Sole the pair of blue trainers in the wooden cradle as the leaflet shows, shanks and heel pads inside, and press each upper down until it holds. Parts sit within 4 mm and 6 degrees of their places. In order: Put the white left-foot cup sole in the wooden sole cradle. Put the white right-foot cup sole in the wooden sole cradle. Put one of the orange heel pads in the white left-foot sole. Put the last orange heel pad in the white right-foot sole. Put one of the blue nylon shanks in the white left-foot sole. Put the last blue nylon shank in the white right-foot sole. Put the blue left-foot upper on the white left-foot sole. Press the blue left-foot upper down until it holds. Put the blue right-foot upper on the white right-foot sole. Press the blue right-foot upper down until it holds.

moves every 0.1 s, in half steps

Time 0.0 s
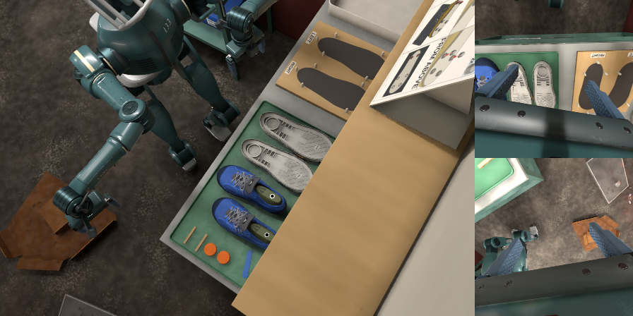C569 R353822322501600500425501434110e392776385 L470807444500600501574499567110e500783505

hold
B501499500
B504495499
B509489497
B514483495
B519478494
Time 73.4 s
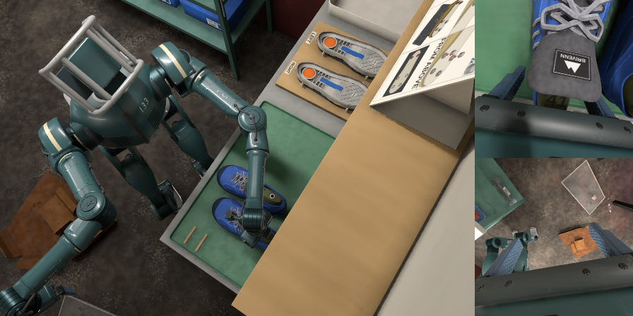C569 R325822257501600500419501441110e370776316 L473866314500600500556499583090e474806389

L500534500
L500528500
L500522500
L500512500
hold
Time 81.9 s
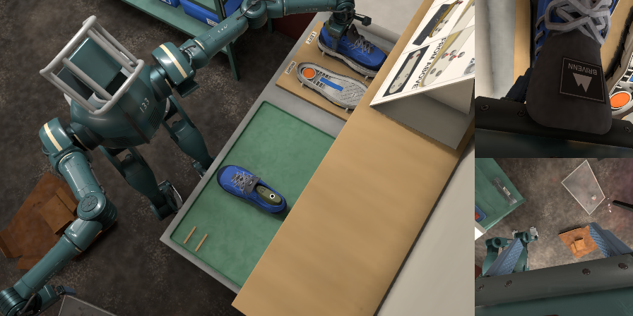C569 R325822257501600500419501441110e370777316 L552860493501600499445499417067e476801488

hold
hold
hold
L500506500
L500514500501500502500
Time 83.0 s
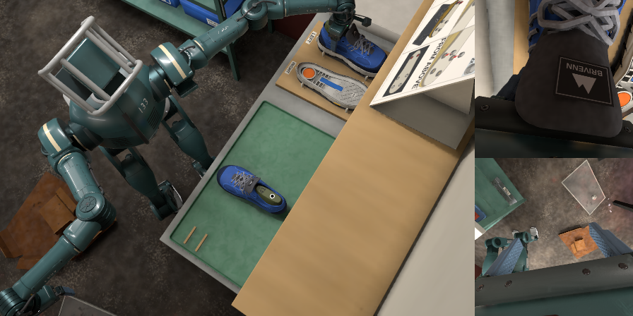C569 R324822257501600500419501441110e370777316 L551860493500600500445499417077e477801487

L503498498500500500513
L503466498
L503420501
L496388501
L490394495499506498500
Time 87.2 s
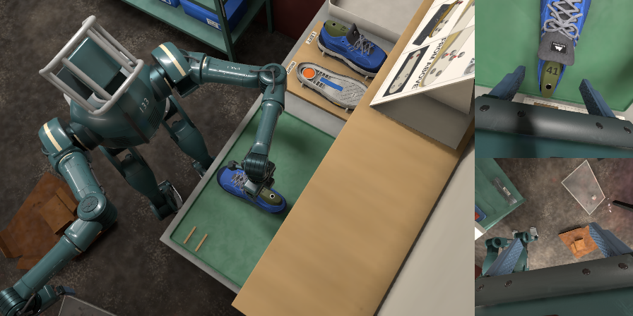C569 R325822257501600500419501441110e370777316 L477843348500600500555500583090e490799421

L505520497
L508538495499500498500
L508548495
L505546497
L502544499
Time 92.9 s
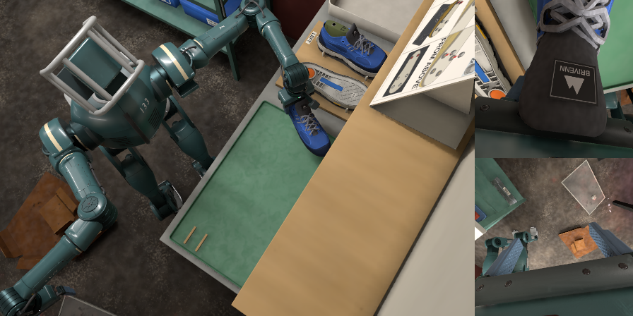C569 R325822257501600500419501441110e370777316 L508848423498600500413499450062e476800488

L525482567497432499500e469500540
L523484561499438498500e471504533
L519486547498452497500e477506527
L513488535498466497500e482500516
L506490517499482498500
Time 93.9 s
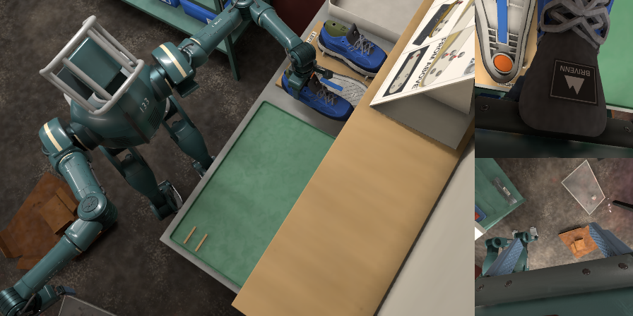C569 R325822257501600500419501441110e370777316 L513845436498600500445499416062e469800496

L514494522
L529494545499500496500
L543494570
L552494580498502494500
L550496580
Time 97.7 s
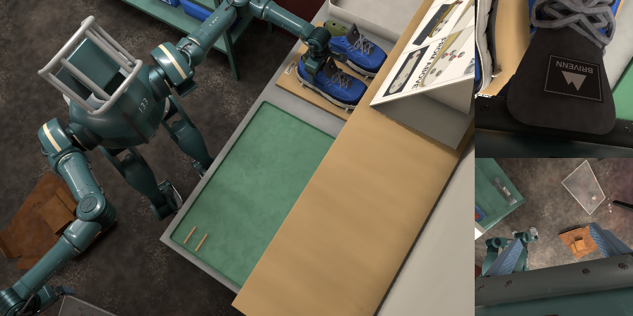C569 R324822257501600500419501441110e370777316 L529861460501600500444500417077e465799499

hold
hold
L498504501499500498515
L498480501
L500438500
L497402499499502498500
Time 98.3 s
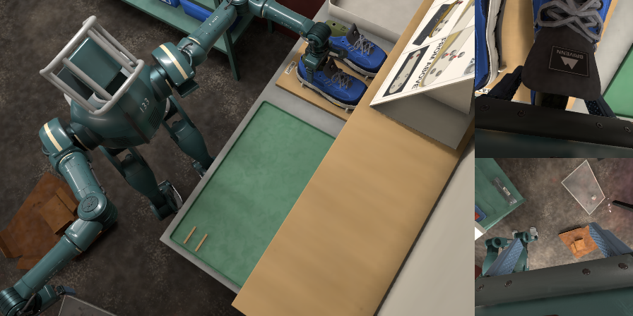C569 R325822257501600500419501441110e370777316 L529852460502600499444500417092e464799500

L489400505500506500500e498506504
L481414515500512500500e492506505
L465430530500524500500e474500519
Re500502500 L445444543501532502500e452480533
L429450556501532502500e426454544
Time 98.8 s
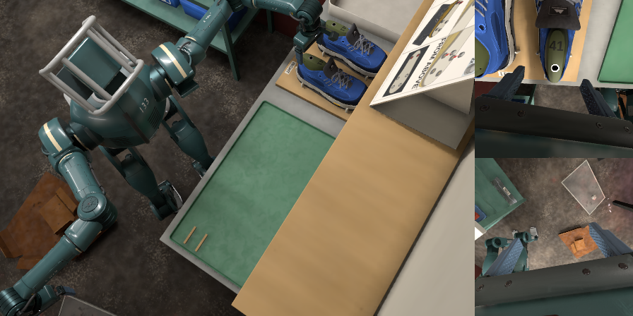C569 R325822257501600500419501441110e370777316 L519832467501600499429500429092e458798504

L427450557500524500500e415436541
L456450531500494500500e445436519
L493456500498466501500e487436494
L514468481499462503500e508446483
L515478479499470503500e514460481
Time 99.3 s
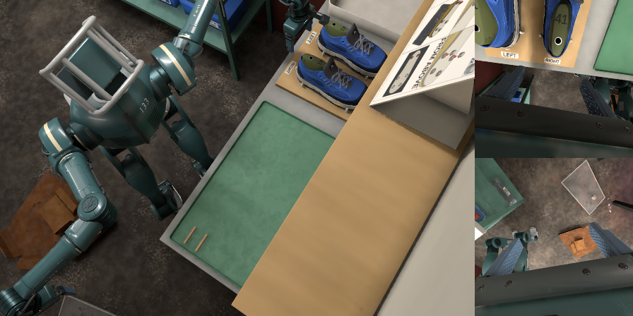C569 R325822257501600500419501441110e370777316 L513821470501600499440500420092e448782508

L509488485500484500500e510480489
L504496495
hold
hold
hold
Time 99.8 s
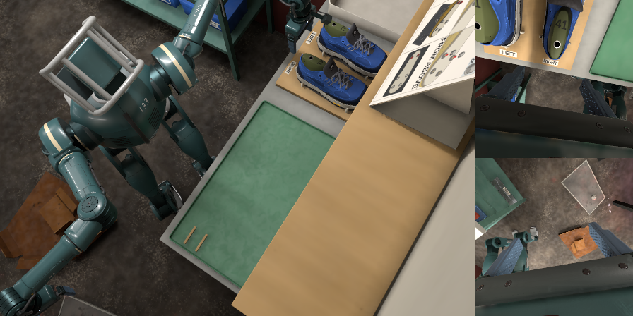C569 R325822257501600500419501441110e370777316 L514820469501600499444500417092e449779506

hold
hold
hold
hold
hold
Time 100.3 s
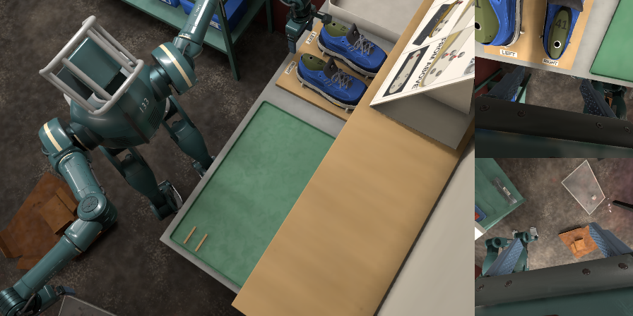C569 R325822257501600500419501441110e370777316 L514820469501600499444500417092e449779506

done
